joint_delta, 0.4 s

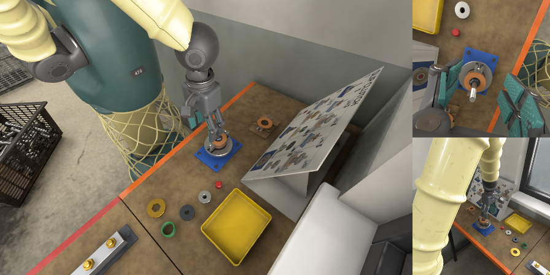R joints 153 4 28 118 -24 -42 -50, 599 -26 177, 0 0 -100, -100 -3 0, 68. Torso joints 608. Base. Camera 874 -261 588, -47 40 -79, 71 70 -7

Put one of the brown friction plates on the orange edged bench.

R486468529478518501521500
